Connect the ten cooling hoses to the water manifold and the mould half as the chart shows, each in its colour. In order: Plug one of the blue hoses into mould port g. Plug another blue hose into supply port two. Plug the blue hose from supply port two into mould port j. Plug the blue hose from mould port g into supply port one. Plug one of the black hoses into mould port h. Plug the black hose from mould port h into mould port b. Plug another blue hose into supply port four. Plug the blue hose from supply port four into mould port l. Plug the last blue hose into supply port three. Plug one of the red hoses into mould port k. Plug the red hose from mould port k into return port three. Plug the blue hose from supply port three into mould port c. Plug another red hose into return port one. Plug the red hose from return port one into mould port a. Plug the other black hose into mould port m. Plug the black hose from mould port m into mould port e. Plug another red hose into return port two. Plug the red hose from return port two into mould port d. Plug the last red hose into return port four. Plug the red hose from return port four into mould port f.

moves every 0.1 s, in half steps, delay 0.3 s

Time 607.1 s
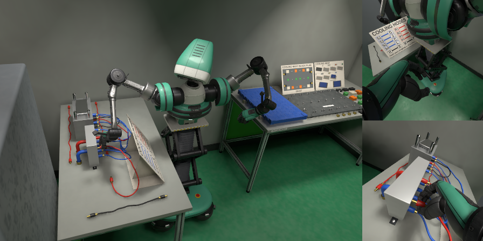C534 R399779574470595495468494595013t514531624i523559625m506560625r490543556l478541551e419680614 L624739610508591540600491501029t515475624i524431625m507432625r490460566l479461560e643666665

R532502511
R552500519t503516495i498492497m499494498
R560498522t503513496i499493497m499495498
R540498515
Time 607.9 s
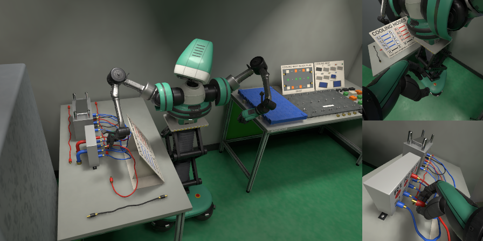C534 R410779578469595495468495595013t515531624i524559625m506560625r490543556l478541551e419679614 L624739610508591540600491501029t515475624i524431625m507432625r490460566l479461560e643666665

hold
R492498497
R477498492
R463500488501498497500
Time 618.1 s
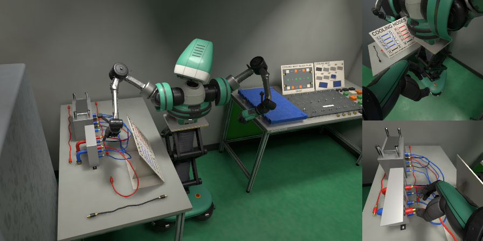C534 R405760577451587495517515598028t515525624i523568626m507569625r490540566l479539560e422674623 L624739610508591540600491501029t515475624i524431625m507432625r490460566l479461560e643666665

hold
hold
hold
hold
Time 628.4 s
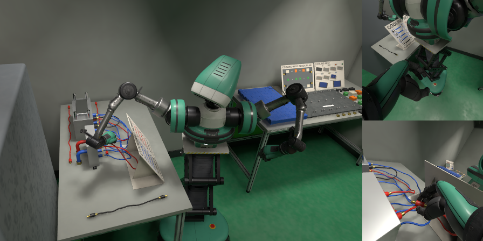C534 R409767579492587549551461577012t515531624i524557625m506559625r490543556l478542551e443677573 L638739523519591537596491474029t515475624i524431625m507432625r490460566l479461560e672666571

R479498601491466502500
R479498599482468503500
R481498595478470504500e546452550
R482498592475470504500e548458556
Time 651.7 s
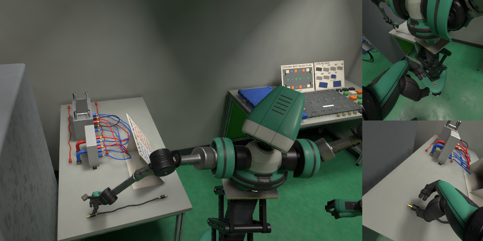C534 R409802470468594492463495593028t515525624i524568625m506568625r490540566l479540560e496700454 L691739439519591537596491474029t515475624i524431625m507432625r490460566l479461560e725666486

R498520501e490516513
Re498504507
hold
R502500499
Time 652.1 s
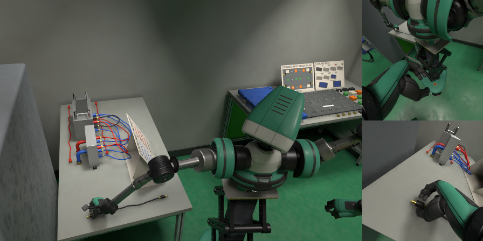C534 R408808470467594494464494593028t515525624i524568625m506568625r490540566l479540560e494705455 L691739439519591537596491474029t515475624i524431625m507432625r490460566l479461560e725666486

hold
hold
R500502500
R500506500e498502507
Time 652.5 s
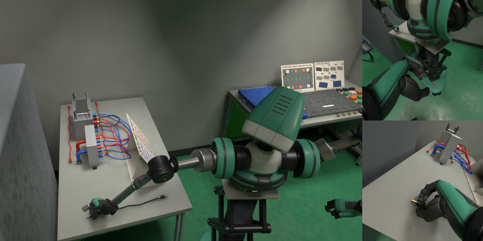C534 R408808470467594494464494593028t515525624i524568625m506568625r490540566l479540560e494706456 L691739439519591537596491474029t515475624i524431625m507432625r490460566l479461560e725666486

Rt500500501e496504505
Rt500500501
Rt500503500i500499500m500498500r500500499
Rt499499500i500500501m499500500
Rt499503500i500499500m500498500
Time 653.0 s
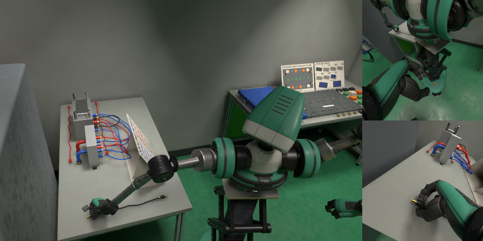C534 R409808470467594493464494593027t515526624i524568625m506568625r490540566l479540560e493706456 L691739439518591537596491474029t515475624i524431625m507432625r490460566l479461560e725666486

R500504503t500504500i500496500m500495500e499498506
R501502502i500495500e498496507
Rt500505500i500496500m500495500e500498503
R501502502t499504500i500495500m500495500
Rt499504500i500495500m500495500
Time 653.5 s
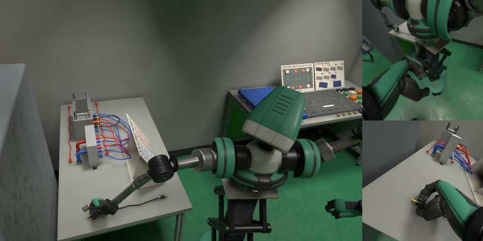C534 R409808470467594493464494593022t516528624i524566625m506565625r490540566l479540560e493705457 L691739439518591537596491474029t515475624i524431625m507432625r490460566l479461560e725666486

Rt499499500i500495500m500501500
R500502497500500500500t500505498i499499499m500498499
Rt501513496i499497498m499495497r500500498l500500498
R500502500t502519494i498494497m499491496r500500497
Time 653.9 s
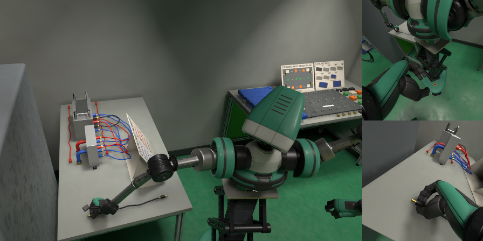C534 R409808470467594494464493593015t515530625i524561626m507561626r490540566l479540560e493705457 L691739439519591537596491474029t515475624i524431625m507432625r490460566l479461560e725666486

Rt502519494i499491497m499490496l501500497
R500500500r500500497e498498507
Rr500500497l501501498e494498512
Rt501515495i498493498m500492497l500500498
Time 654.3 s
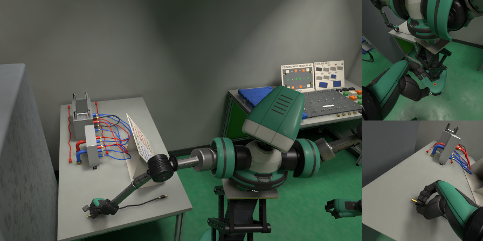C534 R409808470467594494464493593013t516533624i523561625m506561625r490540564l479540558e493705457 L691739439519591537596491474029t515475624i524431625m507432625r490460566l479461560e725666486

Rt501513496i498494498m500493497r500500497l500500498
Rt501512497m500494498l500500498
Rt501512496r500501497l500501498
Rl500501498
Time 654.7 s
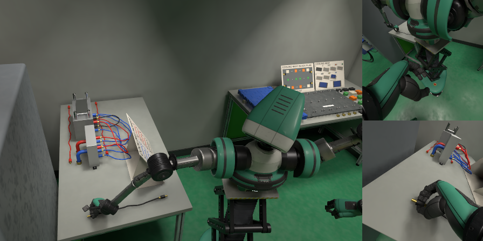C534 R409808470467594494464493593013t515533624i524561625m506561625r490540561l479540555e493705458 L691739439519591537596491474029t515475624i524431625m507432625r490460566l479461560e725666486

hold
R503484500
R506460501r500501499l500501499e506462501
R508432501e513438500
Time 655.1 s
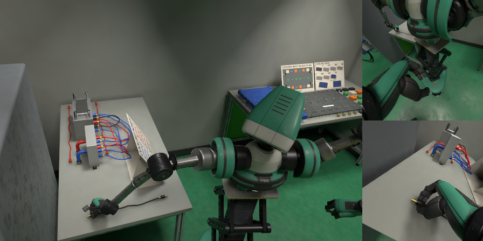C534 R409808470467594494464493593013t515532624i523561625m507561625r490541558l478541552e493705458 L691739439519591537596491474029t515475624i524431625m507432625r490460566l479461560e725666486

R512410506500500503500
R516398511498502504500t501514496m499492497r500501499
R517396512498502507500t501516495i499493498
R518396514496504508500t501518494i499492497m499491496r500502499
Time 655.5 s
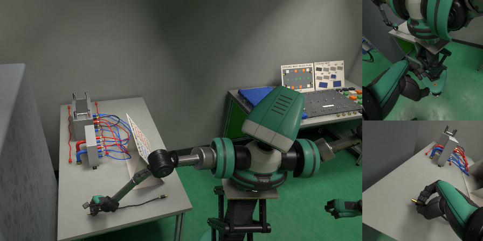C534 R410798470467594494464494593013t515532624i523561625m507561625r490541557l478542551e496693457 L691739439519591537596491474029t515475624i524431625m507432625r490460566l479461560e725666486

R518398514496502508500
R520398513496502508500
R520398513496502508500
R518410511498502507500
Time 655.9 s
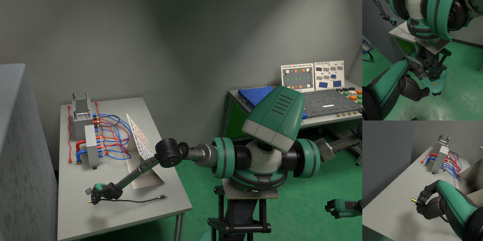C534 R413777473462592492466494594013t515533624i523561625m506561625r490543556l478542551e505676456 L691739439519591537596491474029t515475624i524431625m507432625r490460566l479461560e725666486

R514430509498502504500e534452525
R510444507498502504500e514452572
R509450506498500504500t500512497i500495499m500494498e496452631
R508450507496498505500t500513496i500494498m500493497e488468670
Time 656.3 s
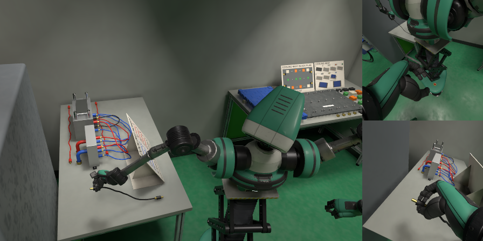C534 R417757476457589490467494594013t515533624i523561625m506561625r490543556l478542551e514664459 L691739439519591537596491474029t515475624i524431625m507432625r490460566l479461560e725666486

R508448507498496507500t501515495i499493498e485494679
R508450507498494507500t501517495i499492498m500491496e486524674
R507448502498494507500t501518494e486548661
R507448502496494508500e486574651
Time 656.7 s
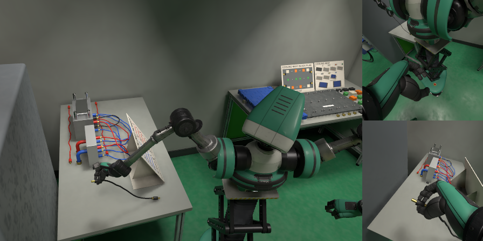C534 R419745477453588488466495594013t515532624i524561625m506561625r490543556l478542551e513657490 L691739439519591537596491474029t515475624i524431625m507432625r490460566l479461560e725666486

R507444502496492511500e488594637
R506444505496490511500e490604616
R508438507496486511500e491616594
R508430507494482512500e493630580
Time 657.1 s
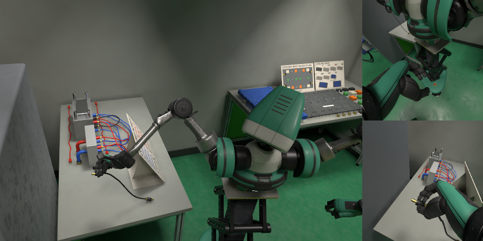C534 R421735478449585484463495593013t515533624i524560625m506561625r490543556l478542551e511670521 L691739439518591537596491474029t515475624i524431625m507432625r490460566l479461560e725666486

R508424507492480513500e495632559
R507412510489476516500e496628538
R508404511489472518500e497620522
R508398514487470520500e500594510
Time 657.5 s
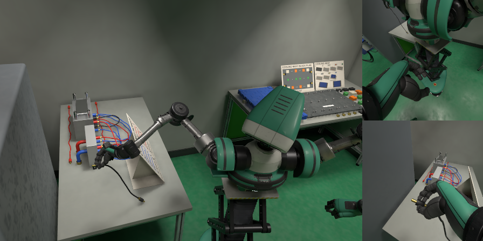C534 R422722480444580476454495589013t515533624i524560625m506561625r490543556l478542551e510696539 L691739439519591537596491474029t515475624i524431625m507432625r490460566l479461560e725666486

R508396514487470520500e495574496
R508398514486470518500e480570477
R507396512483468518500e470564460 Le500498500
R507398512483468518500e462550446
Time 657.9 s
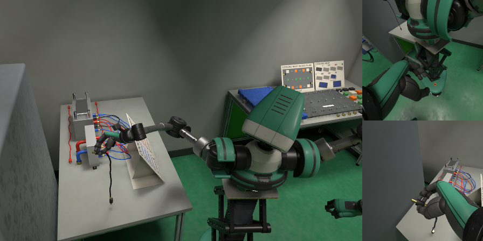C534 R424702483441570459439495579013t515533624i524560625m506561625r490543556l478542551e510716541 L691739439519591537596491474029t515475624i524431625m507432625r490460566l479461560e725666486

R506404515482470516500e463524451
R506394515481470514500e471492465 Le500500503
R506402515481470514500t502517494i498492497m499490495e474478472
R508394514478470514500
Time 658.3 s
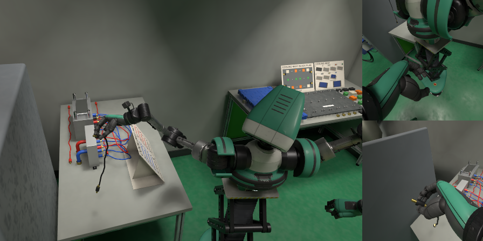C534 R425680485445557439424495564013t515533624i524560625m506561625r490543556l478542551e502725532 L691739439519591537596491474029t515475624i524431625m507432625r490460566l479461560e725666486

R505404514478472511500
R503416510482476509500e490452490
R502436506488480507500e495462494
R502462503492490506500
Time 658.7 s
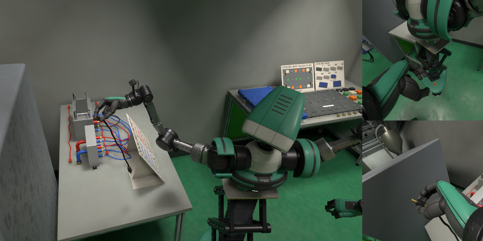C534 R427659488455542421412495547013t515532624i523560625m506560625r490543556l478542551e498719527 L691739439519591537596491474029t515475624i524431625m507432625r490460566l479461560e725666486

hold
R500498500498500501500
R500500500
hold
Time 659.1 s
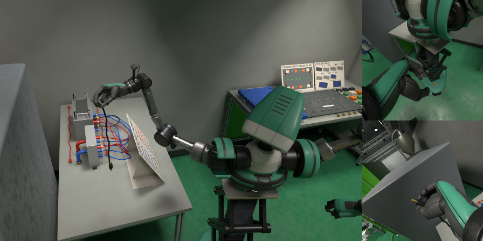C534 R428647489463534413407494537013t515532624i523560625m506560625r490543556l478542551e497713526 L691739439519591537596491474029t515475624i524431625m507432625r490460566l479461560e725666486

hold
hold
B493501500
B481504500
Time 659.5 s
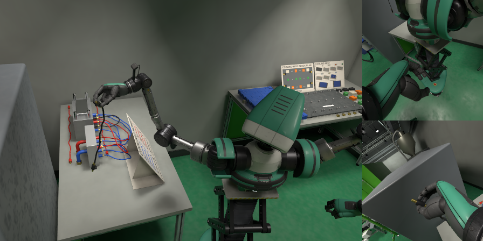C534 R428647489463534413407494537013t515532624i523560625m506560625r490543556l478542551e497714526 L691739439519591537596491474029t515475624i524431625m507432625r490460566l479461560e725666486

B467508500
B455511500
B445512500
B439514500
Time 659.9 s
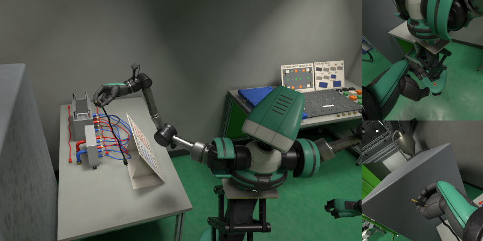C534 R428648491463535414407494537013t515532624i523560625m506560625r490543556l478542551e498714533 L691739442519591537596491474029t515475624i524431625m507432625r490460566l479461560e726666493

B437515500
B439514500
B443513500
B451512500
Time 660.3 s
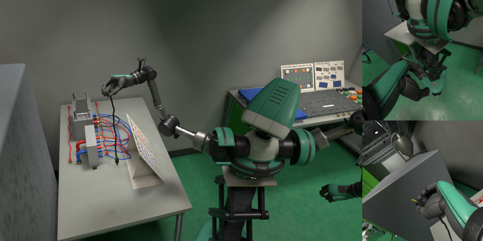C534 R433647518463534413407494537013t515532624i523560625m506560625r490543556l478542551e502714557 L695739467519591537596491474029t515475624i524431625m507432625r490460566l479461560e730666518

B461509500
B475505500
B488502500
B492499498
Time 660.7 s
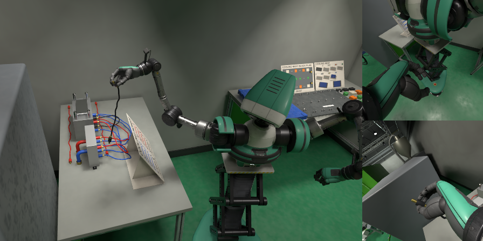C534 R437647543463533413407494537013t515532624i523560625m506560625r490543556l478542551e505714578 L700739492518591536596491474029t515475624i524431625m507432625r490460566l479461560e733666538

B486496495
B476492492
B466489490
B457487487
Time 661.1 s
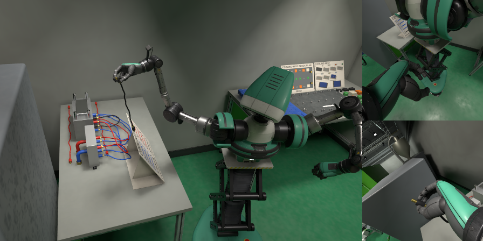C534 R436647545463534414407494538013t515532624i523560625m506560625r490543556l478542551e505714584 L699740494519591537596491473029t515475624i524431625m507432625r490460566l479461560e733666543

B451485485
B446483483
B444482482
B443483482
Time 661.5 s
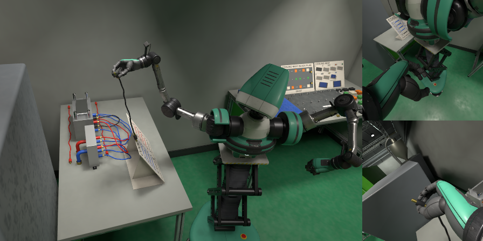C534 R431647568460534415409494541013t515532624i523560625m506560625r490543556l478542551e500714605 L692739508520591536595491470029t515475624i524431625m507432625r490460566l479461560e726666555

B444483483
B447484484
B453485485
B460488488
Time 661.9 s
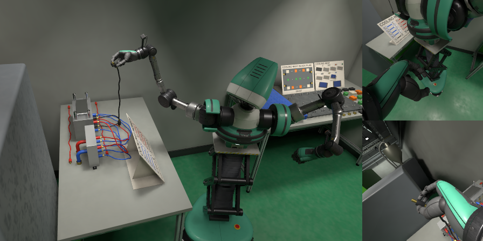C534 R423648599456534417411494545013t515532624i523560625m506560625r490543556l478542551e495714633 L681739526522591535593491466029t515475624i524431625m507432625r490460566l479461560e718666573

B469490491
B480493494
B490496496
B496497494
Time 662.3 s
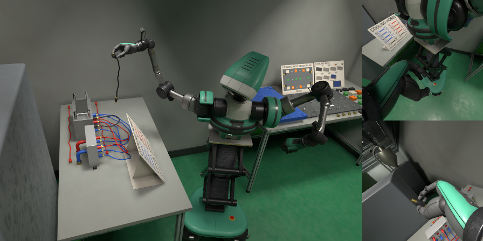C534 R418648627453534418413495548013t515532624i523560625m506560625r490543556l478542551e491714655 L673739544523591534592491462029t515475624i524431625m507432625r490460566l479461560e712666586

B495492487
B491484476
B487477465
B484472455
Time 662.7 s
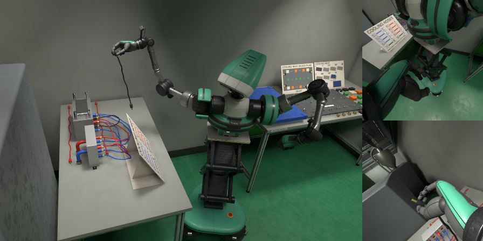C534 R418647633451534419414494550013t515532624i523560625m506560625r490543556l478542551e490714660 L671739546524591534591491460029t515475624i524431625m507432625r490460566l479461560e710666587

B480468448
B478465443
B478463441
B478464442
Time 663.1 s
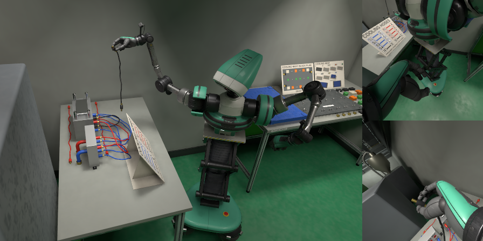C534 R411647660443534425420494559013t515532624i523560625m506560625r490543556l478542551e487714681 L653739546527591531587491451029t515475624i524431625m507432625r490460566l479461560e696666582

B479465444
B481468449
B484473456
B487479466
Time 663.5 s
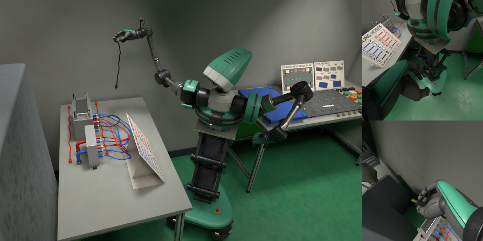C534 R407647701431534436430494571013t515532624i523560625m506560625r490543556l478542551e485714710 L627739549532591526577491437029t515475624i524431625m507432625r490460566l479461560e675666578

B491485477
B496492489
hold
hold
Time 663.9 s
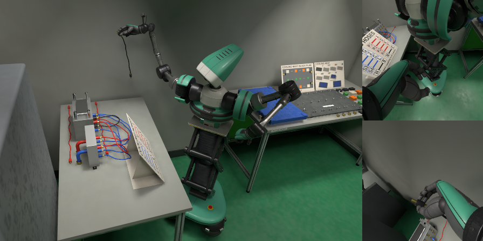C534 R409648732424534444439495579013t515532624i523560625m506560625r490543556l478542551e487714728 L609739554535591522569491429029t515475624i524431625m507432625r490460566l479461560e662666577

Rt501518494m500491496
hold
hold
hold
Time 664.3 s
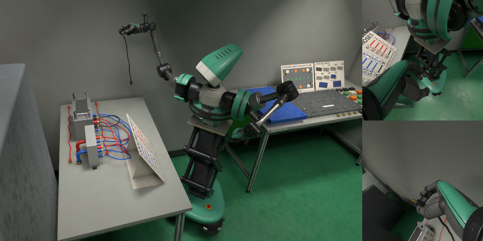C534 R410647733424534445440494580013t515532624i523560625m506560625r490543556l478542551e487714729 L608739554535591522569491428029t515475624i524431625m507432625r490460566l479461560e662666577

hold
hold
hold
hold
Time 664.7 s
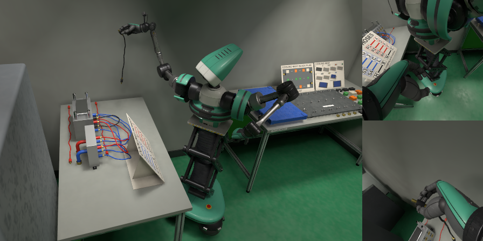C534 R409647734424534445440495580013t515532624i523560625m506560625r490543556l478542551e487714729 L608739555535591522569491428029t515475624i524431625m507432625r490460566l479461560e662666577

hold
hold
hold
hold
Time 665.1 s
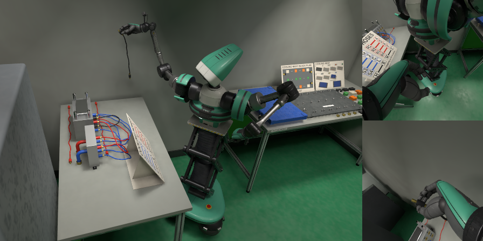C534 R410647734424534445440494580013t515532624i523560625m506560625r490543556l478542551e487714729 L608739554535591522569491428029t515475624i524431625m507432625r490460566l479461560e662666577

hold
hold
hold
R508518486505504493500
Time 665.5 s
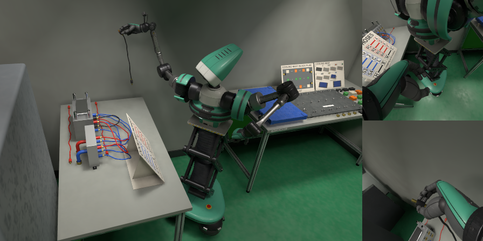C534 R409647733424534445440494580013t515532624i523560625m506560625r490543556l478542551e487714729 L608739554535591522569491428029t515475624i524431625m507432625r490460566l479461560e662666577

R516538470510508487500
R523556453514512480500
R528566446519514475500
R530572441517514472500e522514509
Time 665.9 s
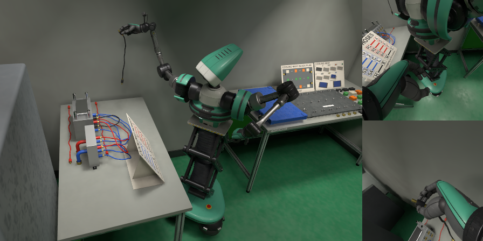C534 R410650732424537447441495581013t515532624i523560625m506560625r490543556l478542551e489715730 L608739554535591522569491428029t515475624i524431625m507432625r490460566l479461560e662666577

R530574441518514471500e519508507
R527574442516514470500
R527574442516514470500
R527576442516514470500
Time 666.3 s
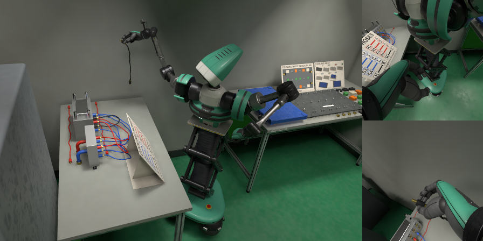C534 R416665721427555460449494586013t515532624i523560625m506561625r490543556l478542551e494719732 L608739554535591522569491428029t515475624i524431625m507432625r490460566l479461560e662667577

R528574440515514467500
R528574440513516467500e514464508
R525576443513516468500e532438511
R517582451512518470500e536426508
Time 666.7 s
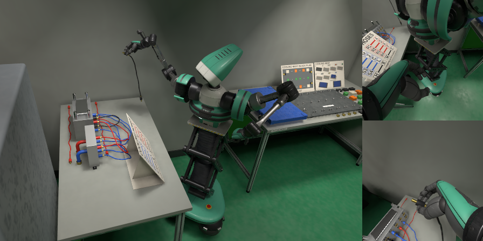C534 R422681709436573475458494590013t515532624i523560625m506560625r490543556l478542551e497717733 L608739554535591522569491428029t515475624i524431625m507432625r490460566l479461560e662666577

R511586457509518471500e520428497
R497592469508520475500e499444491
R483594478506524479500e481460488
R470594490502524484500e472470484
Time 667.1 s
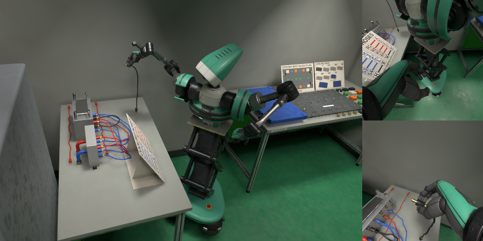C534 R426701697453588490470494595013t515532624i523560625m506561625r490543556l478542551e503704734 L608739554535591522569491428029t515475624i524431625m507432625r490460566l479461560e662666577

R461592500501522487500e471466480
R455588506501520492500e471472482
R451584509500516494500e462488483
R444582510500508496500e459504484
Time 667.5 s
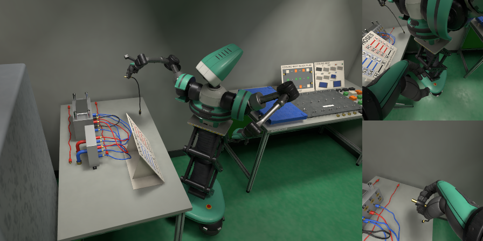C534 R422718695463593498483495598013t515532624i523560625m506561625r490543556l478542551e498696731 L608739554535591522569491428029t515475624i524431625m507432625r490460566l479461560e662666577

R437578512501502496500e461508484
R435576513e462510483
R433572512500496500500e462512483
R431570511e462514483
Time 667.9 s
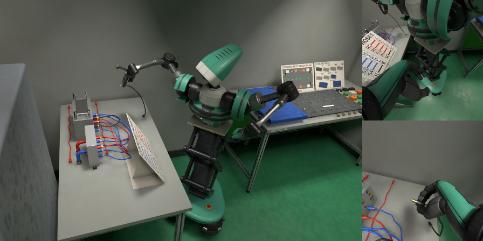C534 R412736697467594502493495600013t515532624i523560625m506561625r490543556l478542551e490695728 L608739554535591522569491428029t515475624i524431625m507432625r490460566l479461560e662666577

R430570513499494502500e459516479
R430572513e458520477
R430570513501494503500e458522475
R431572511501492503500
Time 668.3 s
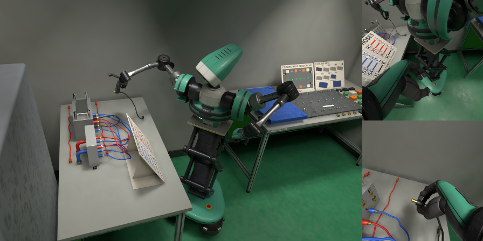C534 R398752700468595502491495599013t515532624i523560625m506560625r490543556l478542551e482698724 L608739554535591522569491428029t515475624i524431625m507432625r490460566l479461560e662666577

R434574508499492502500
R437576507499490502500
R442580505499486502500
R448584501501482503500
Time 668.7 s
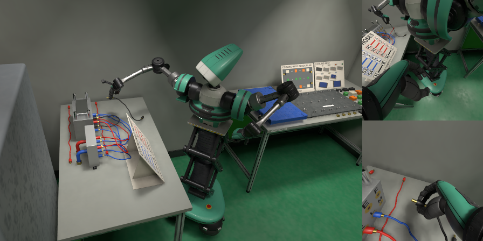C534 R384767703468595501487495599013t515532624i523560625m506560625r490543556l478542551e473702718 L608739554535591522569491428029t515475624i524431625m507432625r490460566l479461560e662666577

R453584499501480503500
R465570497499480502500t502517494i499491497
R475550497500484500500
R486524497500490500500
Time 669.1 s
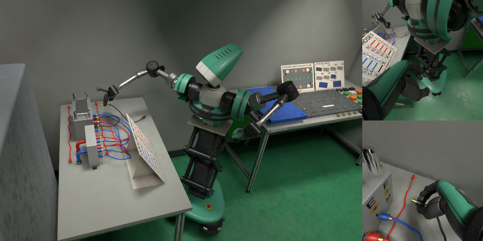C534 R372785704467594498478495597013t515532624i523560625m506560625r490543556l478542551e464707710 L608739554535591522569491428029t515475624i524431625m507432625r490460566l479461560e662666577

hold
Rt502515496i498493498m500492497
R501498498499500502500t502512497i499494498m500494498
Ri499494498
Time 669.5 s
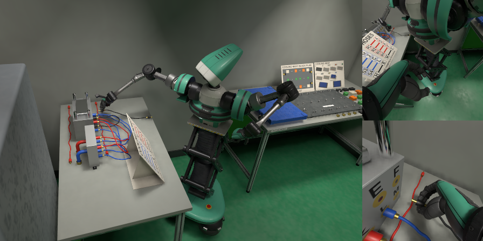C534 R368794703468595495469495595013t515532624i524560625m506560625r490543556l478542551e462709707 L608739554535591522569491428029t515475624i524431625m507432625r490460566l479461560e662666577

Rm500494497
Rt501513496
R491500496
R478504491499496502500
